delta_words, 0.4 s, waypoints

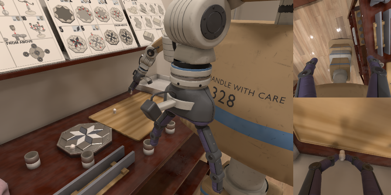R -91 441 1119, -44 87 21, -41 1 -91, 13, tips 0 -15 146, 0 14 146. L 67 244 279, 0 100 0, -64 0 77, 126, tips 0 75 146, 0 -74 147. Base. Camera 1276, 0 40 92, 100 -1 0

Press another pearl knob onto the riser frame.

R left 88 up 8 near 131 ccw 2 close 13t500506498i500490496 L left 1 tipaway 0 B500500500
